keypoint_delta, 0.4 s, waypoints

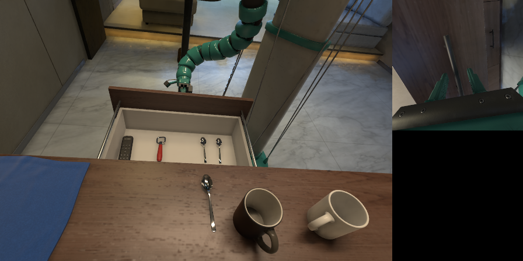R 10 611 715, 3 34 -94, -1 94 34, 45. Camera 704, 9 73 68, 99 -12 0

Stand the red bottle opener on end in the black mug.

R490464522515509503507507506
